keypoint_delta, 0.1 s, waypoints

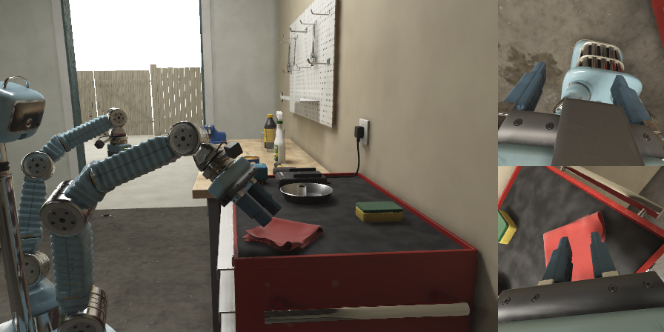R 35 248 736, 72 66 -21, -54 35 -76, 29. L -504 324 1459, 0 100 0, 74 0 -67, 94. Camera 1274, 0 20 98, 100 2 0

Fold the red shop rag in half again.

R520481521482520479482499473 L500500500
